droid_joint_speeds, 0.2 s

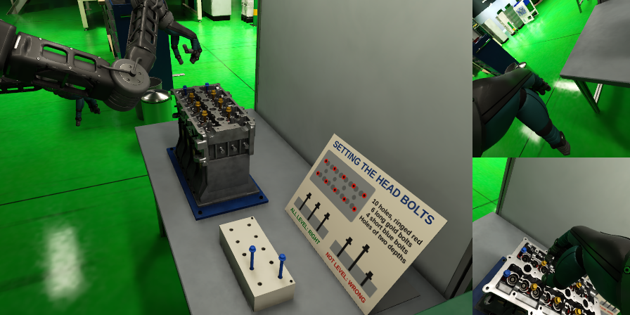R joints 47 41 -27 90 17 -101 60, 633 -432 421, 2 -3 -100, 64 -77 4, 24, tips 15 28 125, 24 67 126, 6 66 125, -10 41 66. L joints 40 12 -64 80 9 -70 62, 576 -4 163, 0 0 -100, -100 0 0, 96, tips 15 12 123, 21 -106 124, 4 -106 125, -13 -107 122. Torso joints 449. Camera -445 -968 782, 80 26 -54, 32 -95 0

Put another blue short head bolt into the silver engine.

[-0.46, 0.48, 0.44, 0.54, 0.32, -0.08, -0.05, 0.75, 0.000, 0.000, 0.000, 0.000, 0.000, 0.000, 0.000, 0.000, 0.000, 0.000, 0.000, 0.000, 0.00, -0.01, 0.00, -0.01, 0.00, 0.00, 0.00, 0.00, 0.000, 0.000, 0.000, 0.000, 0.000, 0.000, 0.000, 0.000, 0.000, 0.000, 0.000, 0.000, 0.000]
